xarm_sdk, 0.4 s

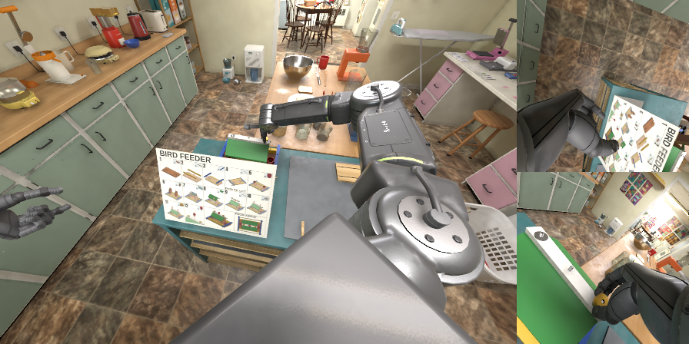R 586 -404 168, 0 0 -100, 81 -59 0, 15, tips 10 24 104, 20 49 105, 5 55 105, -8 35 47, -18 35 43. L 505 202 355, 22 -89 -40, 2 -41 91, 25, tips 13 -13 105, 13 -66 106, 6 -37 62, -8 -34 56, -18 -33 50. Base. Head -35 52. Camera 115 -43 683, 50 -35 -79, -57 -82 0
right.set_servo_cartesian([585.7, -404.1, 168.2, -180.0, -0.1, 53.7])
right.set_gripper_position(162)
right.move_thumb(9.9, 24.0, 104.4)
right.move_index(20.4, 49.0, 104.6)
right.move_middle(4.9, 55.0, 105.5)
right.move_ring(-8.2, 35.2, 47.4)
right.move_little(-18.1, 34.8, 42.6)
left.set_servo_cartesian([504.5, 202.3, 355.3, 113.6, -4.3, 12.1])
left.set_gripper_position(267)
left.move_thumb(12.9, -13.1, 104.5)
left.move_index(12.9, -65.5, 105.7)
left.move_middle(5.5, -36.5, 62.4)
left.move_ring(-8.4, -33.8, 55.6)
left.move_little(-17.6, -33.2, 49.9)
base.move(0.0, 0.0, 0.0)
head.move(-35.0, 51.9)

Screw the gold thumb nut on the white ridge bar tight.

right.set_servo_cartesian([585.6, -404.7, 166.3, -180.0, 0.2, 19.5])
right.set_gripper_position(2)
right.move_thumb(17.7, 44.0, 97.4)
right.move_index(18.8, 42.2, 102.0)
right.move_middle(4.4, 44.2, 101.3)
right.move_ring(-8.2, 36.2, 46.4)
right.move_little(-17.8, 34.9, 42.5)
left.set_servo_cartesian([504.7, 202.0, 355.3, 113.6, -4.3, 12.0])
left.set_gripper_position(268)
left.move_thumb(13.0, -13.0, 104.5)
left.move_index(12.9, -65.6, 105.7)
left.move_middle(5.5, -36.5, 62.5)
left.move_ring(-8.4, -33.8, 55.0)
left.move_little(-17.5, -33.2, 49.9)
head.move(-34.9, 51.9)
